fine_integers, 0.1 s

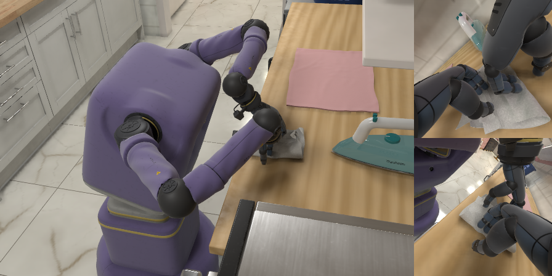R 508 -176 917, 1 -5 -100, 0 100 -5, 26, tips 17 19 106, 26 61 106, 7 61 106. L 505 -93 924, 1 1 -100, -97 -24 -1, 28, tips 17 -18 105, 26 -62 107, 7 -62 107. Camera 656 -1144 1730, -25 76 -61, 96 27 -6
50770,-17611,91702,17,31334,-778,2645,1654,1854,10575,2632,6059,10614,718,6059,10615,50542,-9310,92382,-24635,19314,14,2804,1665,-1835,10544,2632,-6199,10652,718,-6199,10652

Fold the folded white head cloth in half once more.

50734,-17669,91342,-16,31356,-908,2842,1668,1872,10561,2632,6211,10697,718,6260,10715,50588,-9239,92395,-24633,19315,19,2788,1664,-1773,10549,2632,-6161,10664,718,-6224,10649
